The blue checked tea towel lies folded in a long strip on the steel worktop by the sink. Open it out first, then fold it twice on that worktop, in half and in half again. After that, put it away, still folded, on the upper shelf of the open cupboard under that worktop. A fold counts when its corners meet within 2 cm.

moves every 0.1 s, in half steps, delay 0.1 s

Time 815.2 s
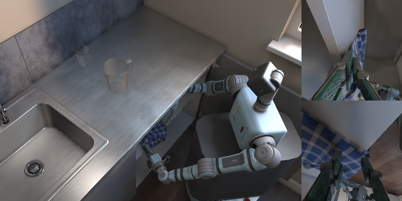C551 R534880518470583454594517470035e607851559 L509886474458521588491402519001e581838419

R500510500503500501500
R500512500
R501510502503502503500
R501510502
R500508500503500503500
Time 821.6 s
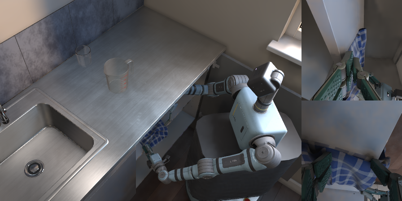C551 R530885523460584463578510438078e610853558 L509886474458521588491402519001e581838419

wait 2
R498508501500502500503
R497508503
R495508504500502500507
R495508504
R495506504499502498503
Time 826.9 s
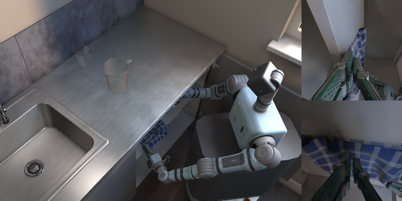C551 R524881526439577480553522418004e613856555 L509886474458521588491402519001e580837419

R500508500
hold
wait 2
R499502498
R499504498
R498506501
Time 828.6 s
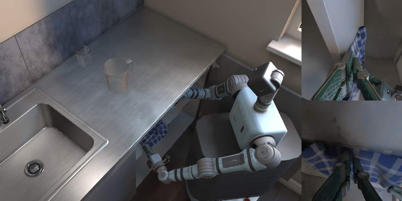C551 R522884527439576479556522420004e613856554 L509886474458521588491402519001e580837419

R479504507500492500500
R477504507499492498500
R477504507499494498500
R477504505500494500500
R477504505501492502500
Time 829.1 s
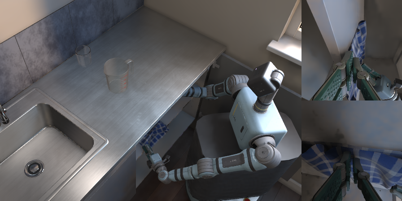C551 R516884528441577475561522424003e608855554 L509886474458521588491402519001e580837419

R477504505500492500500
R477504505500494500500
R478504503500494500500
R478506503500494500500
R478504503500494500500
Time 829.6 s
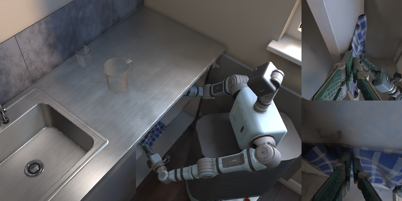C551 R510884529442576470566522428003e602853553 L509886474458521588491402519001e580837419

R476504503502494499500
R480506502502494499500
hold
hold
hold
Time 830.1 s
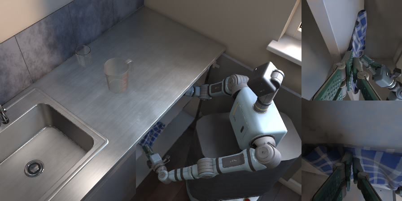C551 R506884530444577468569522431003e597852552 L509886474458521588491402519001e580837419

R500486500
R500472500
R499462498 L502506499
R503462495500500500540
R516468484498502501540
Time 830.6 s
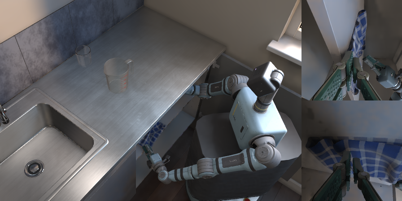C551 R507878530444577469569522431004e597851553 L509886474458521588491402519001e580837419

R527476473498504501540
R533480464499506503539
R535484464499506503500
R537482463499506503500
R536482461498504501500
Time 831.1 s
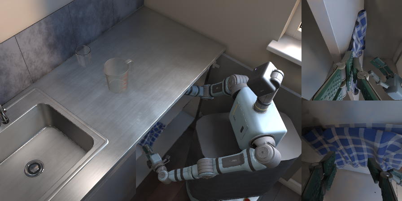C551 R515871522440575471565524428060e601853553 L509886474458521588491402519001e580838419

R534484462498504501500
R531484465500504500500
R521490479500502500500
hold
L500508500
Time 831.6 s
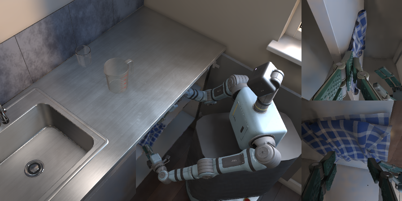C551 R522867515438574474562525425060e605858547 L509886474458521588491402519001e580838419

R497502499
hold
R501504496500500500460
R505516484500500500460
R509528470498500501460
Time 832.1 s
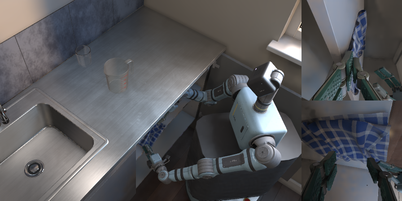C551 R522868514438574473562524425052e605858546 L509886474458521588491402519001e580838419

R511536463498500501462
R513536462
R512530471
R509524481
R507522487
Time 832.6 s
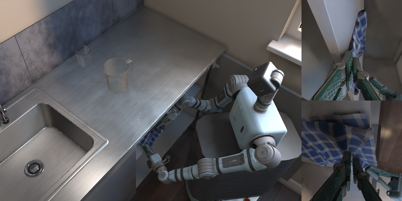C551 R525876505438573473562524425003e611864534 L509886474458521588491402519001e580838419

R505520488498500501500
R502516493
R501514497
R500510500
R500510500
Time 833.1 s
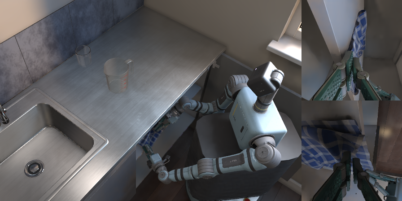C551 R526880503438573472562524425003e614865530 L509886474458521588491402519001e580838419

R500510500
R500510500
hold
hold
hold
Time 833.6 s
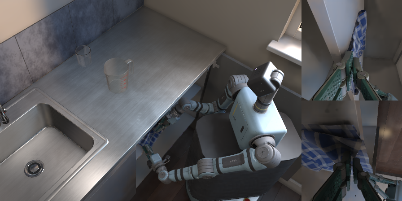C551 R526882504438573472562524425003e616865530 L509886474458521588491402519001e580838419

R498502501
hold
R497504499
hold
R500504500
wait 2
R498502501
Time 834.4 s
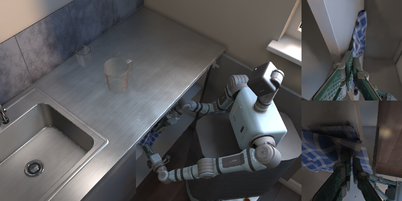C551 R526883503438573472562524425003e616865530 L509886474458521588491402519001e581838419

R501502502
R504504505
R506504506
R507502508
R507504508
R507504508
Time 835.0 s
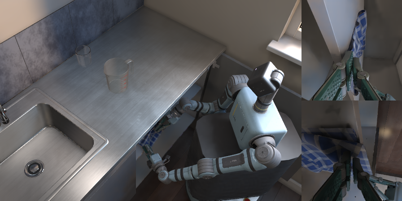C551 R527883505438573472562524425003e617865532 L509886474458521588491402519001e581838419

R507504508
R507504508
R507504508
R507504510
R509504510
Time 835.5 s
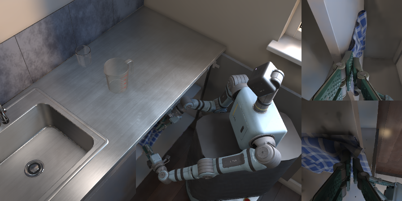C551 R529883507437573472562524425003e619865535 L509886474458521588491402519001e581838419

R509504508
R504504507
hold
R501504502
hold
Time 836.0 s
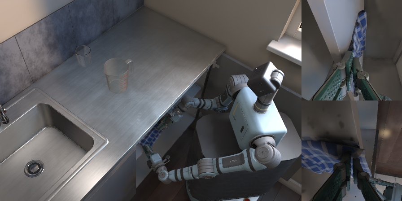C551 R531883508437573472562524425003e621864538 L509886475458521588491402519001e581838419

hold
R498490501
R499480503501502497500
R498474501
R494476502502500499500
R480480515502500499500 L500506500e496492499
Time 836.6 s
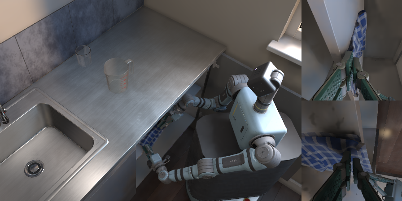C551 R531879509438573473561524425003e619864539 L509886474458521588491402519001e581838419

R463484530500502500500
R456486539
R456486541499504503500
R456488541
R459488536501504502500
